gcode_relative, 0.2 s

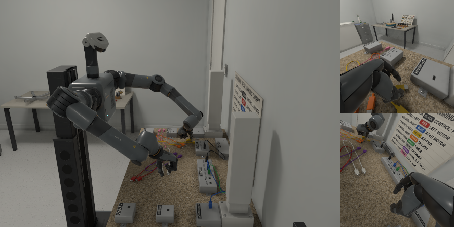R 448 -334 146, -2 6 -100, 86 52 2, 15, tips 17 25 124, 25 68 125, 6 43 75, -13 40 66. L 570 297 33, 37 38 -85, 81 -57 10, 10, tips 17 -28 124, 25 -65 125, 6 -44 74, -13 -40 66. Base. Camera 497 -1399 808, -3 94 -34, 100 3 0

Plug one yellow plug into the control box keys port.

T1 G91 G1 X0.0 Y0.0 Z0.0 A0.0 B0.0 C0.0 S14.5
T2 G91 G1 X-0.4 Y0.2 Z-5.1 A0.0 B0.0 C0.0 S10.6
